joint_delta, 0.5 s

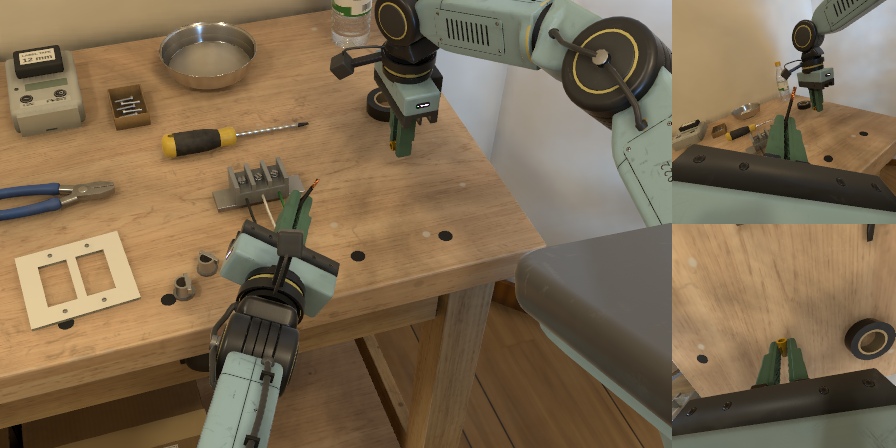R joints -60 131 21 49 136 -73 -64, 492 -594 41, 0 -1 -100, 71 -71 1, 11. L joints 87 -17 -108 53 85 16 166, 513 -339 129, 30 -95 1, -85 -27 -45, 3. Torso joints 210. Camera 166 287 813, 30 -64 -71, -89 -45 2

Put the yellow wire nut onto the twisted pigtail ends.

R674508443696464497737497 L513471463446453516307497
